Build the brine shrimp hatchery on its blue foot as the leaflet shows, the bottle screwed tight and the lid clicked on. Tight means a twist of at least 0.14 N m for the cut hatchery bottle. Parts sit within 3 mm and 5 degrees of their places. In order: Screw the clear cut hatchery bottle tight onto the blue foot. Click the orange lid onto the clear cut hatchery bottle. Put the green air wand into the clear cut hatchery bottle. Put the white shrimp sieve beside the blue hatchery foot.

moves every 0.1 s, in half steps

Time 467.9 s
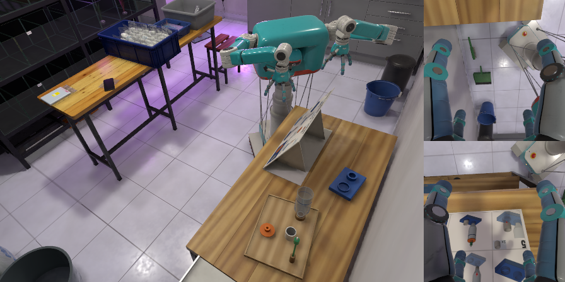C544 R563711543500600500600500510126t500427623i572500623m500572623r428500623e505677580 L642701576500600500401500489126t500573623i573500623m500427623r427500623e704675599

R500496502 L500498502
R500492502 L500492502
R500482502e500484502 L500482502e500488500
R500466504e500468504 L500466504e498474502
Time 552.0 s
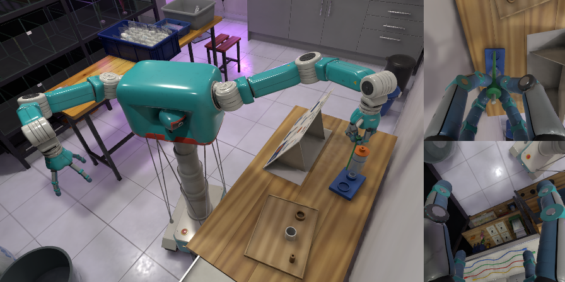C544 R357679399500600500596500471126t500427623i572500623m500572623r428500623e318644457 L607673417500600500400500499012t500512622i513500623m500487622r488500623e576639479

L573466578e489472525
L573470578e491482516
L570478575e492484509
L562488566e494488500
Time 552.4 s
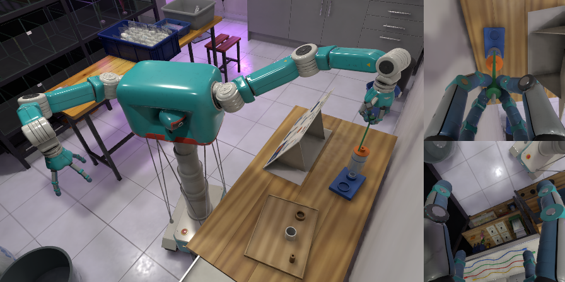C544 R357679399500600500596500471126t500427623i572500623m500572623r428500623e318644457 L622667434500600500400500499012t500512622i513500623m500487622r488500623e574635483

L546500550
L529514530
L514516515
hold
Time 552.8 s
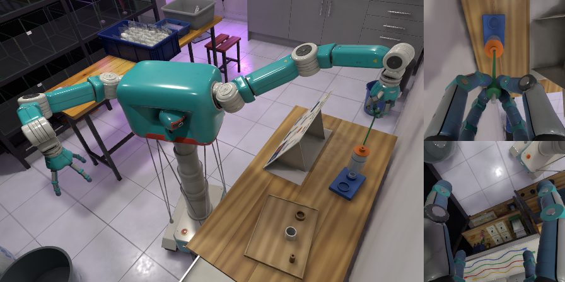C544 R357679399500600500596500471126t500427623i572500623m500572623r428500623e318644457 L629669442500600500400500499012t500512622i513500623m500487622r488500623e574635484

hold
hold
hold
hold
L503500500
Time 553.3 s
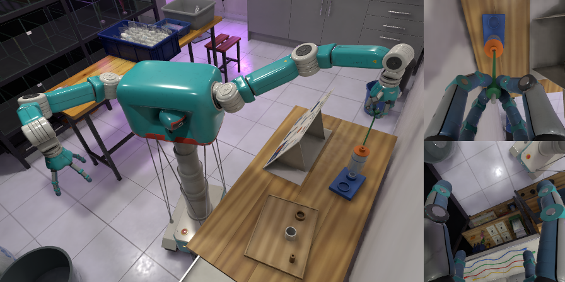C544 R357679399500600500596500471126t500427623i572500623m500572623r428500623e318644457 L629669442500600500400500499012t500512622i513500623m500487622r488500623e574635484

L503504500
L501508498i479501487r521501487
L501508498
L502508501
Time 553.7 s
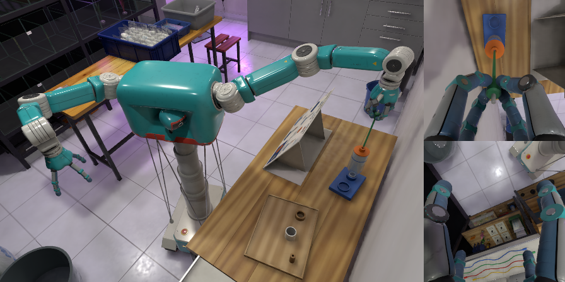C544 R357679399500600500596500471126t500427623i572500623m500572623r428500623e318644457 L630672441500600500400500499012t500512622i513500623m500487622r488500623e574635484

L502508501
L500508503i479501486r521501486
L500506503i479501486r521501486
L500506500i479501487r521501487
